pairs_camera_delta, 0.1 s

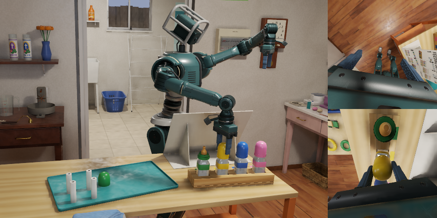R 259 176 1502, -3 97 25, -46 -24 85, 50. L 596 -251 1995, -3 97 25, -48 20 -86, 110. Base. Camera 689, 3 -97 -25

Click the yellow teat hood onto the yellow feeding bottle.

R: position x=+0 y=+1 z=+0 grip=+15 | L: position x=+0 y=+0 z=+0 | base forward=+0 left=+0 turn_left=+0.0
